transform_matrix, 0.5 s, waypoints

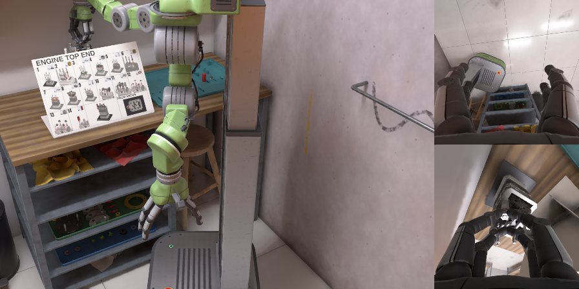R 533 -582 1027, 7 16 -98, -90 43 0, 4, tips 19 -13 145, 18 7 145, -18 5 145, -18 -5 145. L 96 467 925, 0 0 -100, 93 37 0, 126, tips 18 74 147, 18 -74 147, -18 -74 147, -18 74 147. Base. Camera 21 1412 1782, -4 -84 -54, -100 3 2
right matrix: -0.420 -0.905 0.074 0.533 -0.891 0.426 0.157 -0.582 -0.173 -0.001 -0.985 1.027; gripper: 0.004; thumb: 0.019 -0.013 0.145; index: 0.018 0.007 0.145; middle: -0.018 0.005 0.145; ring: -0.018 -0.005 0.145
left matrix: -0.372 0.928 0.002 0.096 0.928 0.372 0.000 0.467 -0.001 0.002 -1.000 0.925; gripper: 0.126; thumb: 0.018 0.074 0.147; index: 0.018 -0.074 0.147; middle: -0.018 -0.074 0.147; ring: -0.018 0.074 0.147
base: 0.000 0.000 0.000

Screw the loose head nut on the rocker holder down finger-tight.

right matrix: -0.982 -0.076 0.173 0.544 -0.076 0.997 0.010 -0.593 -0.174 -0.003 -0.985 1.028; gripper: 0.000; thumb: 0.018 0.014 0.130; index: 0.018 -0.030 0.119; middle: -0.018 -0.031 0.119; ring: -0.018 0.031 0.119
left matrix: -0.372 0.928 0.002 0.096 0.928 0.372 -0.001 0.468 -0.002 0.001 -1.000 0.924
base: 0.000 0.000 0.001
